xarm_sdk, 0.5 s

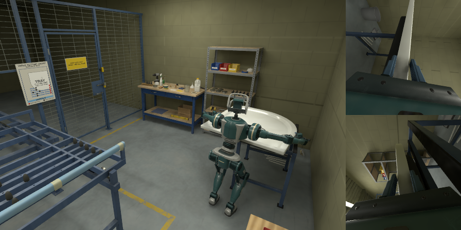R 649 -501 66, 85 52 -9, 2 -21 -98, 36. L 651 500 56, 85 -52 -10, -2 -21 98, 36. Base. Camera -1866 -774 1141, 70 61 -37, 66 -75 0
right.set_servo_cartesian([649.5, -501.2, 66.4, -95.2, -10.8, -57.8])
right.set_gripper_position(275)
left.set_servo_cartesian([650.9, 499.5, 56.1, 95.6, -10.8, 57.6])
left.set_gripper_position(278)
base.move(0.0, 0.0, 0.0)

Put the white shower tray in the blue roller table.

right.set_servo_cartesian([647.6, -499.6, 105.1, -91.0, -10.7, -58.8])
right.set_gripper_position(4)
left.set_servo_cartesian([649.5, 498.5, 97.9, 90.8, -10.8, 58.7])
left.set_gripper_position(1)
base.move(-1.2, -21.8, 1.5)
